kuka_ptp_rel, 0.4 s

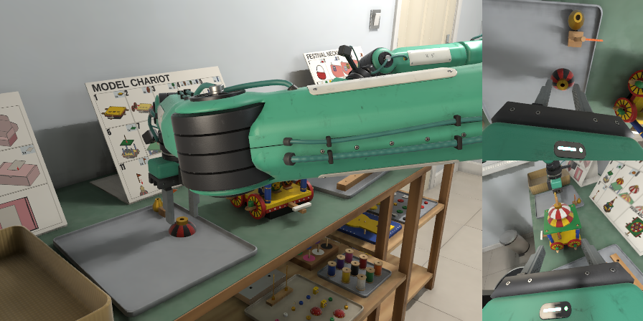R joints 78 59 -84 114 -73 34 -31, 575 -124 182, 26 80 -54, 95 -31 0, 75. L joints 80 36 -90 76 84 -83 23, 696 246 43, -1 0 -100, -31 -95 0, 42. Torso joints 618. Base. Camera 129 815 436, 56 -76 -33, -81 -59 0

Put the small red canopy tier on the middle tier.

L: PTP_REL {A1 -0.43, A2 -0.04, A3 -0.06, A4 -0.08, A5 -0.26, A6 0.39, A7 0.00}
